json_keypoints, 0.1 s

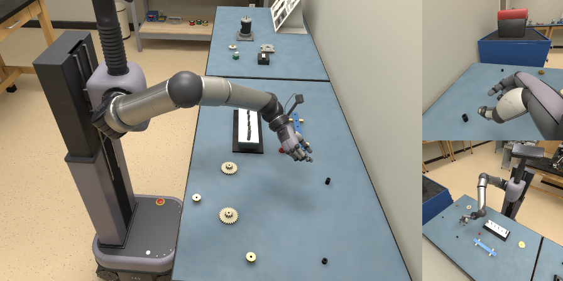R 658 -184 117, 78 -8 -63, -11 -99 -2, 14, tips 12 20 105, 13 58 105, 5 37 63, -8 34 56. Base. Camera 414 -879 770, -5 75 -66, 100 8 0
{"arm": {"points": [565.1, -175.2, 192.4, 660.2, -167.3, 117.7, 656.3, -201.4, 117.0], "thumb": [12.2, 20.3, 104.5], "index": [12.7, 58.0, 105.3], "middle": [5.1, 36.6, 62.6], "ring": [-8.3, 33.7, 55.9]}, "base": [0.0, 0.0, 0.000]}

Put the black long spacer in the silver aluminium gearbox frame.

{"arm": {"points": [602.2, -185.7, 152.9, 688.5, -171.8, 68.8, 687.1, -205.9, 68.7], "thumb": [11.9, 20.7, 104.2], "index": [12.9, 58.1, 105.5], "middle": [5.1, 36.6, 62.7], "ring": [-8.3, 33.7, 56.0]}, "base": [0.0, -0.1, 0.000]}
